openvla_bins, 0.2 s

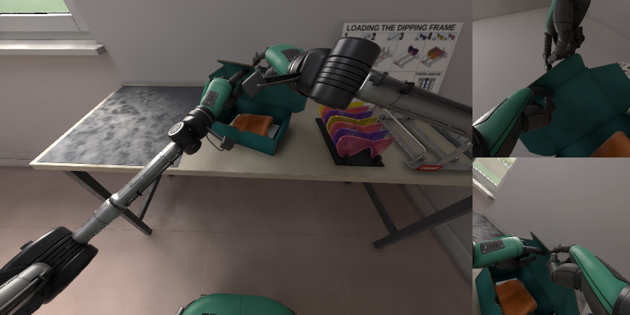R 71 -174 402, -11 12 99, -19 -98 10, 0, tips 33 78 94, 28 109 121, 5 40 64, -10 37 58, -22 37 54. L 7 -193 498, 49 -33 81, -19 86 47, 0, tips 32 -78 95, 28 -110 122, 5 -40 64, -10 -37 58, -22 -37 55. Base. Head 3 34. Camera 391, -1 -67 -74

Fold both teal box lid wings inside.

127 130 130 131 130 131 0 128 128 128 129 128 127 128 128 128 128 128 128 128 128 128 123 137 125 127 128 129 0 128 128 128 128 128 128 128 128 128 128 128 128 128 128 128 128 128 128 128 128
